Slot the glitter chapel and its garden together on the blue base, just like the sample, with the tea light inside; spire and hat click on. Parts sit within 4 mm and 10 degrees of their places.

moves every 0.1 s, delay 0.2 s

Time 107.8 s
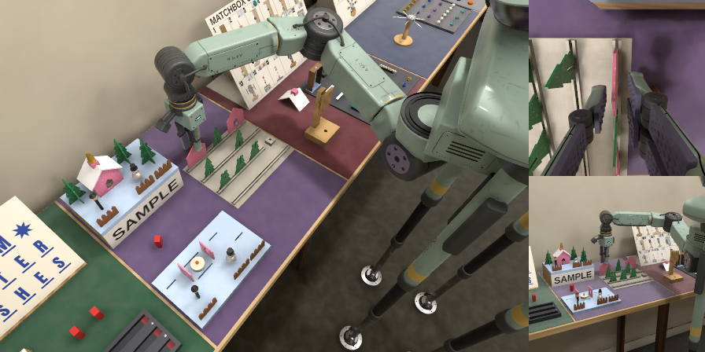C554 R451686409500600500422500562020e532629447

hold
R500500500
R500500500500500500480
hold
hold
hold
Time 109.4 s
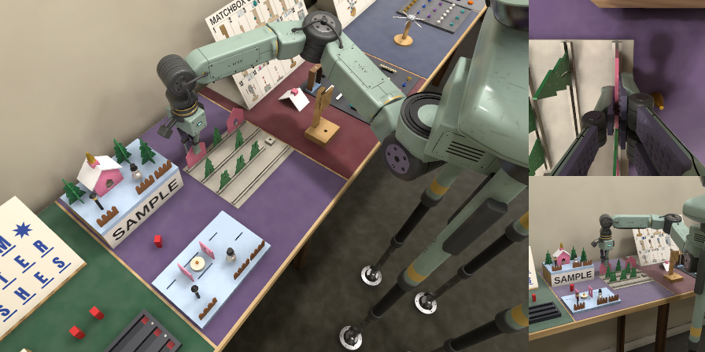C554 R451688409500600500422500562002e532630448

R501473474
R501478460
R501485450
R502489446
R502491445
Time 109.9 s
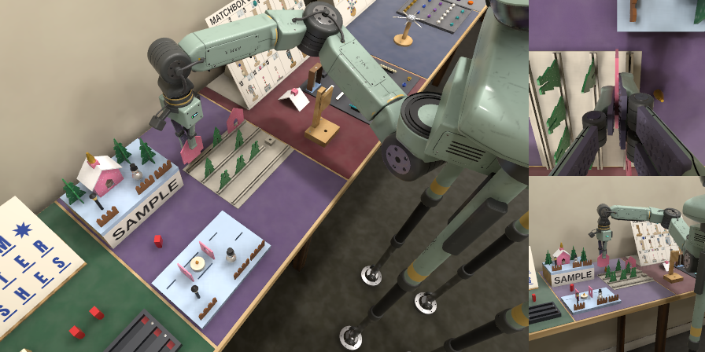C554 R452674399500600500422500562002e529623443

R502492445
R502494445
R502495445
R502496444
R501498445
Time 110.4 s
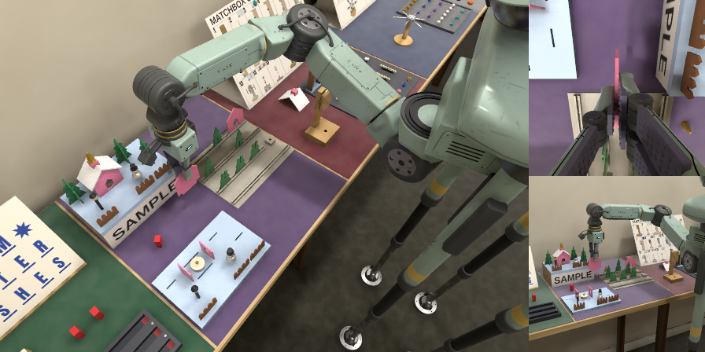C554 R453669370500600500422500562002e519618431

R501500446
R501504450
R501512463
R501521476
R501527488
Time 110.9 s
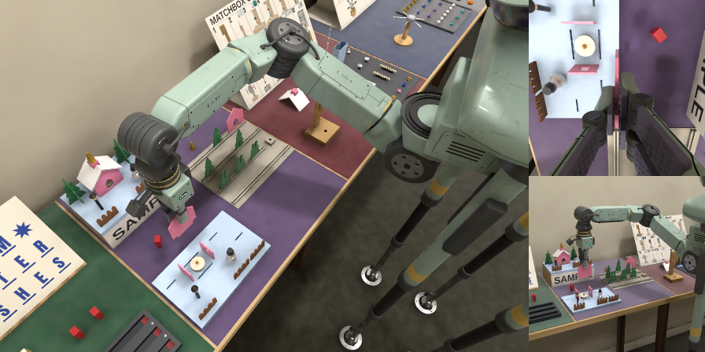C554 R454668342501600500422500562002e507616413

R500529495
R500528499
R501525500
R500515501
R500505500
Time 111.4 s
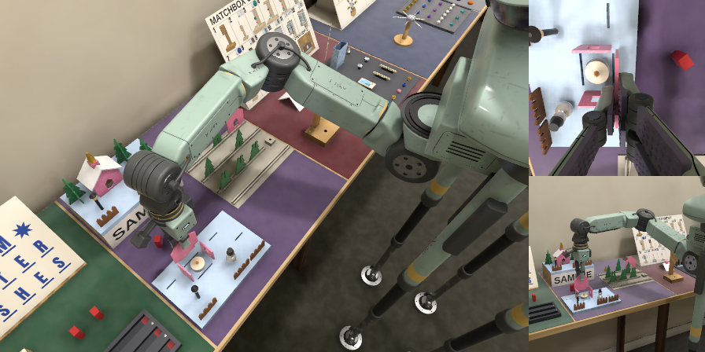C554 R454682335500600500422500562002e503622410

hold
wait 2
R501501500
R501501499
R502502498
R502502498
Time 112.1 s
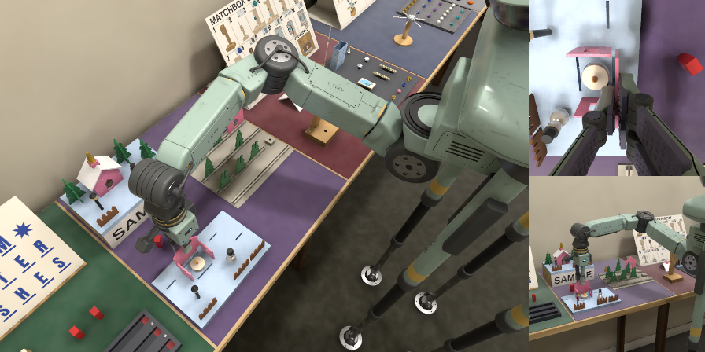C554 R454686335500600500422500562002e503624411

R501503499
R500504500
R500505500
R500505500
R500505500
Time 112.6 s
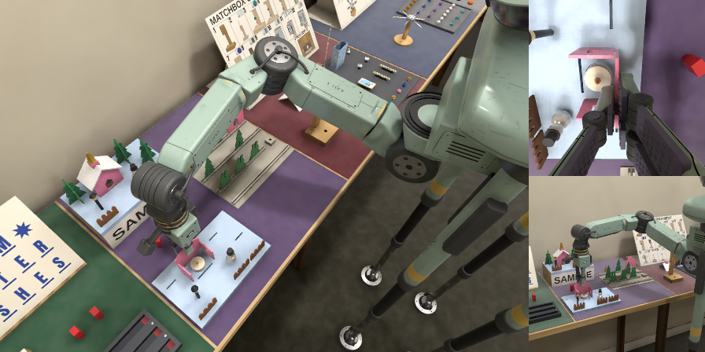C554 R455687334500600500422500562002e503624411

R500505500
R500505500
R500504500
R500503500
hold
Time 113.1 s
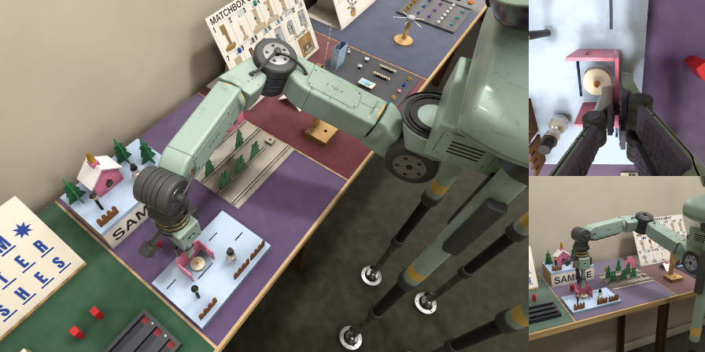C554 R455690334500600500422500562002e502625411

hold
hold
R500501500500500500514
R500501500500500500508
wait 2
R500498500
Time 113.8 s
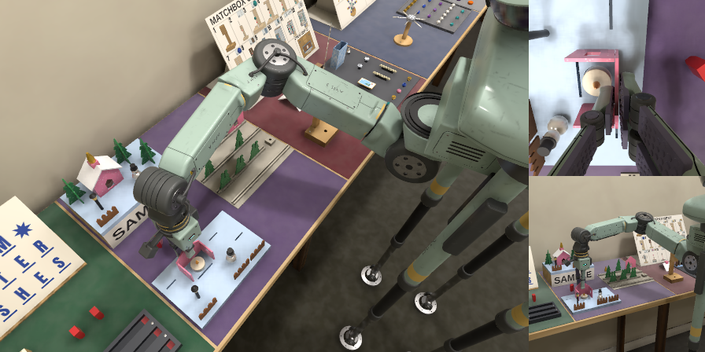C554 R455690334500600500422500562008e502625411

R500487500
R500474500
R500465501
R501462503
R503465513
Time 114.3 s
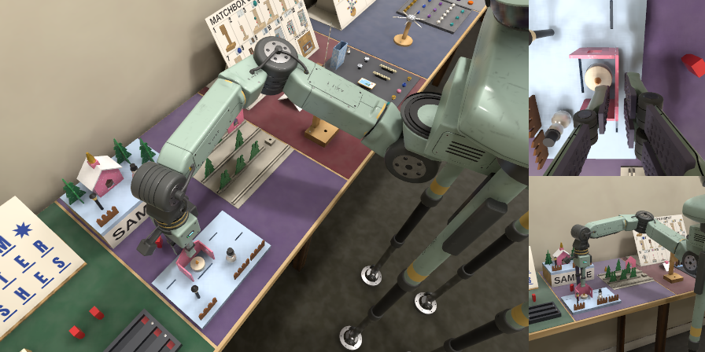C554 R455685334500600500422500562014e503623411

R505473526500500500506
R508485542
R511496553
R513502557
R513503559
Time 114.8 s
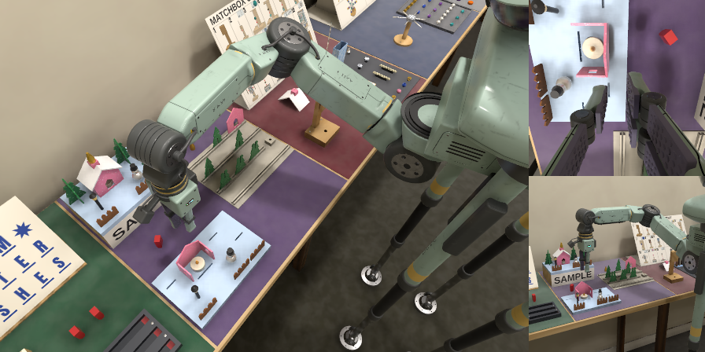C554 R457669344500600500422500562020e510616418

R513503559
R512503558
R512503557
R512503557
R513503557
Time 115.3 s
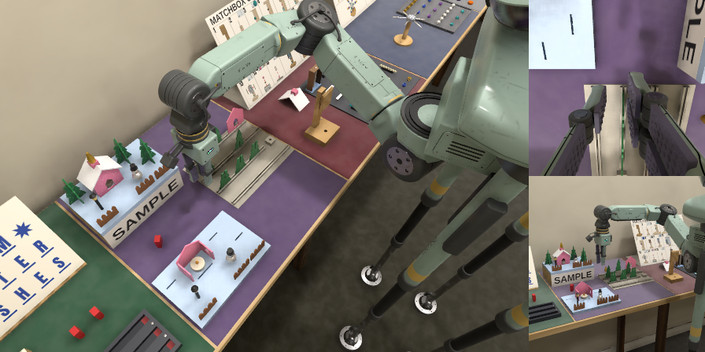C554 R463671375499600499422500562020e527618439

R513503558
R513503558
R512503558
R512502557
R513502558
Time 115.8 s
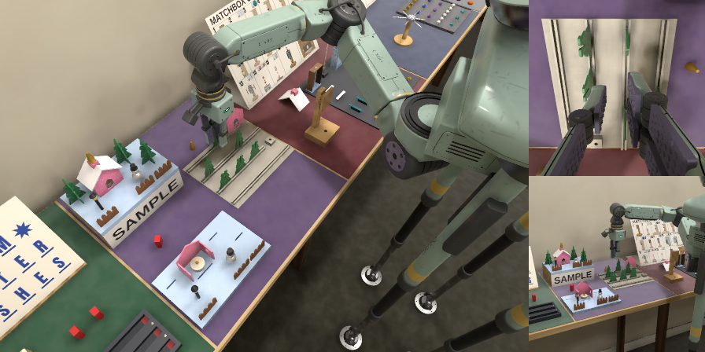C554 R470672406500600499422500562020e547622453

R512502557
R511504552
R509508541
R506512526
R502509511
